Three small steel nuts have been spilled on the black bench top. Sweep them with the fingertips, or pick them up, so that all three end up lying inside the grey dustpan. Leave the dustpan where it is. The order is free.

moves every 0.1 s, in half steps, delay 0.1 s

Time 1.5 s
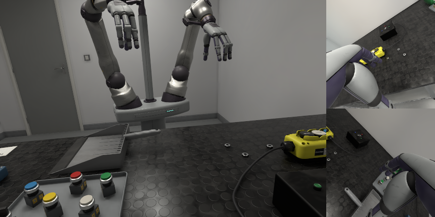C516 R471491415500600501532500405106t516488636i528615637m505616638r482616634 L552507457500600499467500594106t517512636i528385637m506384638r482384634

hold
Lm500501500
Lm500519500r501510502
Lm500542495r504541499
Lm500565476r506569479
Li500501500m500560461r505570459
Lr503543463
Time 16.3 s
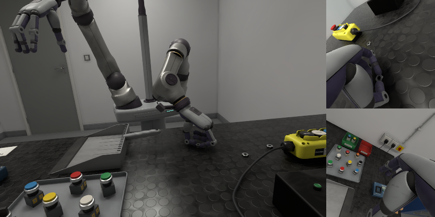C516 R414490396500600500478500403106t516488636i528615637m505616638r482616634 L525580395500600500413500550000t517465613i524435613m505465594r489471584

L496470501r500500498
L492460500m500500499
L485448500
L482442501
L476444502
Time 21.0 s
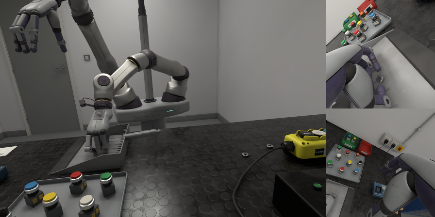C516 R414490396500600500478500403106t516488636i528615637m505616638r482616634 L438579399500600500497500600012t517473613i525424613m506465597r489470586

L500464500t500499500i500502500m500500499r500500499
L500436500m500501497r500501497
L506412500t501499501i500502501m500501496
L526398497500498500500t502506512i500492514m500500499r500500499
L555404496502496500500t502520522i502474525m500499502r500499502
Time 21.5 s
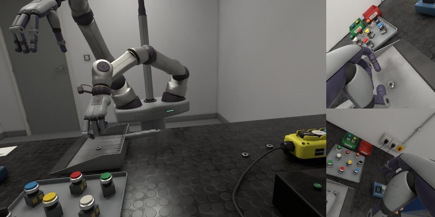C516 R414490396500600500478500403106t516488636i528615637m506616638r482616634 L439563399500600499497501600011t517472614i525425614m505465595r489470585

L591438493502488500500t499535521i503463521m500499504r500499504
L619474490502478500500t497531511i502473510
L629496488502476501500t498520501
L631498487502480501500t499509498i500495499
L631500489502482500500t500504499
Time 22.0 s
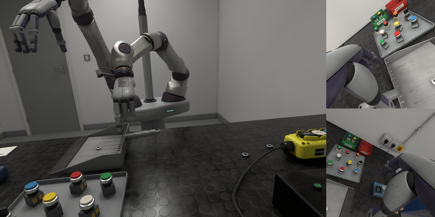C516 R414490396500600500478500403106t516488636i528615637m505616638r482616634 L467552395499600501482499598067t517509637i528389638m505464598r489469588

L631500489500480500500
L627500488500480500500
L627500488502480500500
L629500490502480500500
L633498489502480500500
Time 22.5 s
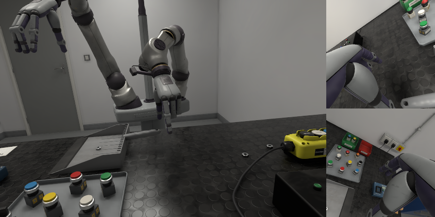C516 R414490396500600500478500403106t516488636i528615637m505616638r482616634 L502552392499600502464498593071t517512636i528386638m505464598r489469588

L631500487502480500500
L629502488500480500500
L621512490500480500500
L615524489502482500500
L601542491
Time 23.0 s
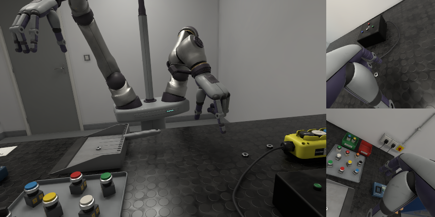C516 R414490396500600500478500403106t516488636i528615637m505616638r482616634 L536554388498600503447496585071t517512636i528386638m505464598r489469588

L585550493500498498500
L556544494
L532532496
L514514498
hold
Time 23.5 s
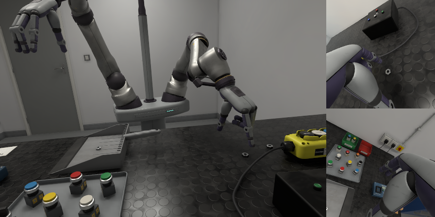C516 R414490396500600500478500403106t516488636i528615637m505616638r482616634 L553564386498600503446496584071t517512636i528386638m506464598r489469588

hold
L500500500
L500510500
L502520500
L504532501
L504536501
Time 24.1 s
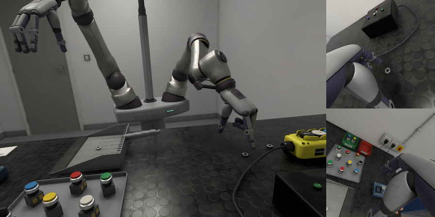C516 R414490396500600500478500403106t516488636i528615637m505616638r482616634 L553566386498600503445497584071t517512636i528386638m505464598r489469588

L502532501
L498522500
L494514508
L487506514
L484498519
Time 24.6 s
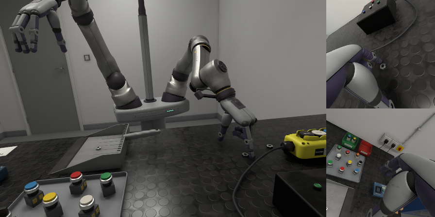C516 R414490396500600500478500403106t516488636i528615637m505616638r482616634 L553574387498600503445497584071t517512636i528386638m506464598r489469588

L481498521
L479500522
L479500522
L481500521
L484498517t500496501i500502501
